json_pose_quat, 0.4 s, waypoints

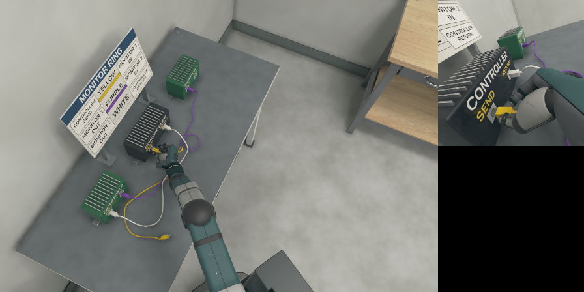R -78 -765 48, 42 -76 -50, -89 -45 -6, 2, tips 14 34 124, 16 59 125, 7 45 63. Base. Camera 136 -66 1454, -28 -36 -89, -83 56 3
{"arm": {"position": [-0.078, -0.765, 0.048], "rotation": [0.239, 0.729, -0.466, 0.441], "gripper": 0.002, "thumb": [0.014, 0.034, 0.124], "index": [0.016, 0.059, 0.125], "middle": [0.007, 0.045, 0.063]}, "base": [0.000, 0.000, 0.000]}

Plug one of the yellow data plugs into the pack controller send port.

{"arm": {"position": [-0.072, -0.769, 0.050], "rotation": [0.244, 0.727, -0.466, 0.441], "gripper": 0.001, "thumb": [0.021, 0.063, 0.112], "index": [0.022, 0.029, 0.110]}, "base": [0.000, 0.000, 0.001]}
